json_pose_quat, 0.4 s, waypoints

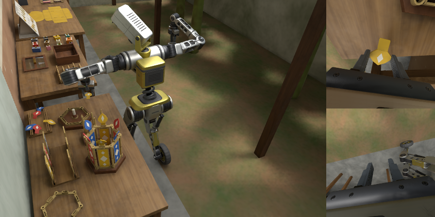R 344 -436 297, 0 0 -100, -100 9 0, 39. L 228 364 73, 15 -7 -99, 39 92 -1, 53. Base. Camera -1370 711 1233, 65 -42 -63, -50 -86 5
{"right": {"position": [0.344, -0.436, 0.297], "rotation": [0.000, -0.675, 0.738, 0.001], "gripper": 0.039}, "left": {"position": [0.228, 0.364, 0.073], "rotation": [0.079, 0.200, 0.976, -0.020], "gripper": 0.053}, "base": [0.000, 0.000, 0.000]}

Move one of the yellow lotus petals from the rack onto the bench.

{"right": {"position": [0.345, -0.436, 0.296]}, "left": {"position": [0.228, 0.357, 0.034], "rotation": [0.083, 0.187, 0.979, -0.022], "gripper": 0.048}}
